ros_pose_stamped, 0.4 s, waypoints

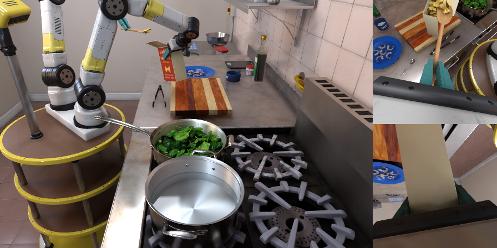R 553 -198 237, 21 73 -65, -97 24 -5, 70. L 529 147 342, 6 -69 -72, -98 8 -16, 11. Camera -427 -1225 624, 63 59 -50, 68 -73 0
right_pose: {position: {x: 0.5533, y: -0.1982, z: 0.2373}, orientation: {x: -0.570, y: 0.707, z: 0.241, w: 0.344}}
right_gripper: {position: 0.0698}
left_pose: {position: {x: 0.5292, y: 0.1469, z: 0.3424}, orientation: {x: 0.605, y: -0.702, z: 0.305, w: 0.219}}
left_gripper: {position: 0.0108}

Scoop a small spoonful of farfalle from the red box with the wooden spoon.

right_pose: {position: {x: 0.6181, y: -0.2937, z: 0.2319}, orientation: {x: -0.416, y: 0.785, z: 0.209, w: 0.409}}
right_gripper: {position: 0.0645}
left_pose: {position: {x: 0.5333, y: 0.1672, z: 0.3572}, orientation: {x: 0.594, y: -0.710, z: 0.308, w: 0.220}}
left_gripper: {position: 0.0000}
